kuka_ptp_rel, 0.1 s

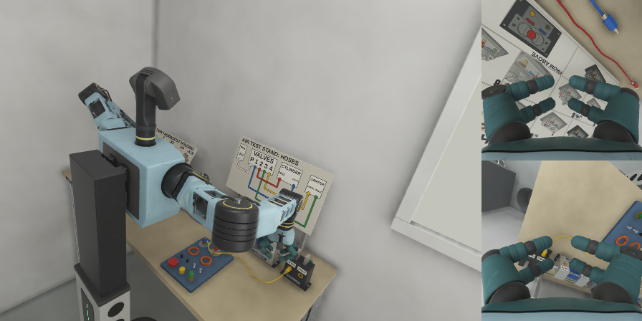R joints 57 122 -66 132 -81 76 73, 270 -448 221, 0 0 -100, -50 87 0, 22, tips 19 -19 109, 19 19 109, -19 19 109, -19 -19 109. L joints 2 117 -43 112 74 -16 -17, 421 526 145, 51 12 -85, -58 78 -24, 17, tips 19 16 109, 19 -17 109, -19 -17 109, -19 17 109. Torso joints 827. Base. Camera -400 -767 856, 72 57 -39, 66 -73 15

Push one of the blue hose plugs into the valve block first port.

R: GRIP(22.2)
L: PTP_REL {A1 -3.12, A2 0.65, A3 2.82, A4 -1.44, A5 6.85, A6 -3.89, A7 2.30}
